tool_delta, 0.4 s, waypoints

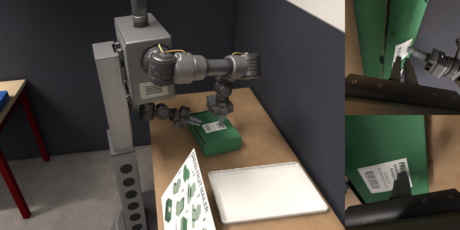R 209 956 1351, 0 100 0, 96 0 27, 0. L 86 932 1337, 88 45 11, 44 -89 12, 8. Base. Camera 1835, -3 55 84, 100 5 0

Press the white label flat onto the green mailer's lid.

R501480489500500500501 L580516469508481498501 B500500500
